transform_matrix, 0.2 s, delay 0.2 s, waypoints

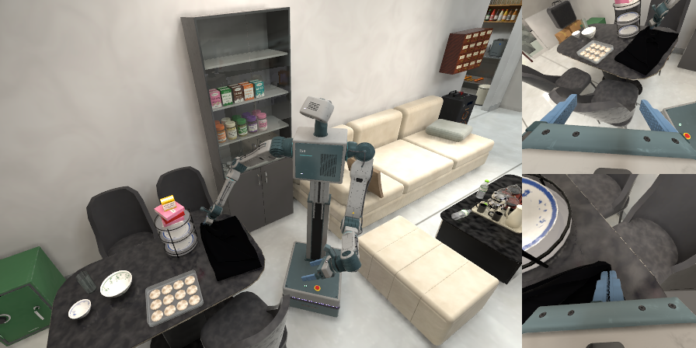R 191 -819 782, -3 -63 -77, -96 -19 20, 3. L 665 27 1099, 1 -83 -56, -94 19 -29, 110. Camera 1448 114 2162, -79 -28 -55, -28 96 -8
right matrix: 0.274 -0.961 -0.033 0.191 -0.751 -0.192 -0.632 -0.819 0.601 0.198 -0.775 0.782; gripper: 0.003
left matrix: -0.345 -0.939 0.005 0.665 -0.530 0.190 -0.826 0.027 0.775 -0.287 -0.563 1.099; gripper: 0.110

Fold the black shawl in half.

right matrix: 0.273 -0.961 -0.033 0.186 -0.751 -0.192 -0.632 -0.820 0.601 0.197 -0.775 0.783; gripper: 0.018
left matrix: -0.345 -0.938 0.005 0.665 -0.530 0.190 -0.826 0.027 0.775 -0.288 -0.563 1.100
